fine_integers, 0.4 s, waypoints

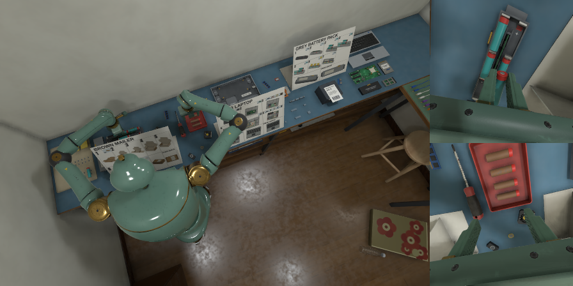R 465 -304 162, 0 0 -100, 0 -100 0, 73. L 552 127 94, 0 1 -100, -99 -13 0, 17. Base. Camera -105 -274 1354, 29 -8 -95, -34 -94 -2
46505,-30371,16155,31407,-12,-1,7302,55207,12729,9418,-23624,20633,31,1716,0,0,0

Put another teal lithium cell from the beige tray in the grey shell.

46494,-30381,16153,31416,-15,2,7302,54414,6191,7707,-22104,22347,39,1022,-1,-15,0
